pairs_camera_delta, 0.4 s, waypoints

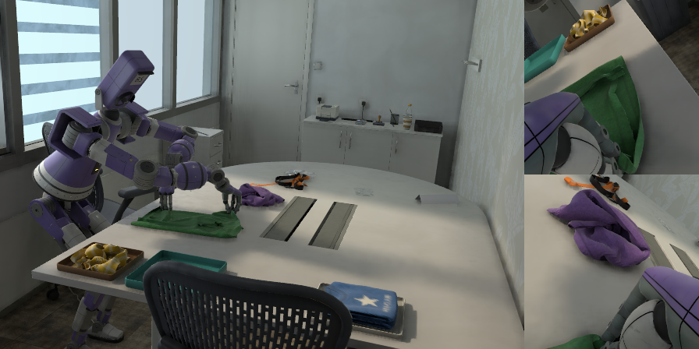R -139 159 2336, -2 96 29, 72 -19 67, 1, tips 13 36 125, 17 52 126, 3 52 126, -12 47 122. L -431 149 2329, -6 96 26, 6 -25 97, 0, tips 13 -43 125, 22 -53 126, 5 -45 124, -12 -47 122. Base. Camera 782, 6 -96 -26

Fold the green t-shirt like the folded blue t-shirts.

R: position x=-1 y=-32 z=-34 rotation rx=+3.2 ry=+3.0 rz=-2.8 grip=-1 thumb thumb_x=+5 thumb_y=+27 thumb_z=-11 index index_x=+3 index_y=-16 index_z=-7 middle middle_x=+2 middle_y=-9 middle_z=-4 ring ring_x=+0 ring_y=+0 ring_z=+0 | L: position x=-2 y=-16 z=-17 rotation rx=+0.7 ry=+0.2 rz=-0.2 thumb thumb_x=+4 thumb_y=-27 thumb_z=-11 index index_x=-3 index_y=+18 index_z=-7 middle middle_x=+0 middle_y=+5 middle_z=-3 ring ring_x=+0 ring_y=+0 ring_z=+0 | base forward=+0 left=+0 turn_left=+0.0
